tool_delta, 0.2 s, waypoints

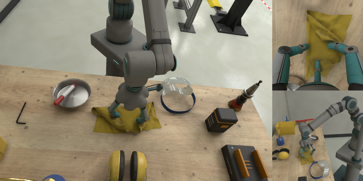R 67 633 388, 3 100 5, -19 5 -98, 74, tips 0 -44 179, 43 24 178, -42 24 178. Camera 654, 12 78 62, 99 -15 0

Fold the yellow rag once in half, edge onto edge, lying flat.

R502499502501500500512t500497500i504502501m491504502
